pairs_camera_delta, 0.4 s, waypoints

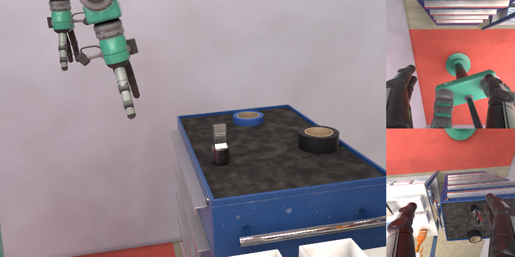R -139 -60 873, 22 91 36, -14 -34 93, 126, tips 0 -75 146, 12 74 147, -12 74 147. L -375 -204 1187, 6 94 33, 10 32 -94, 126, tips 0 75 145, 12 -74 147, -12 -74 147. Camera 467, -6 -94 -33

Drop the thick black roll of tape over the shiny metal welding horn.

R: position x=+129 y=-8 z=+79 rotation rx=+2.3 ry=+1.7 rz=-13.4 | L: position x=+0 y=+0 z=+0 rotation rx=-0.1 ry=+0.0 rz=+0.0
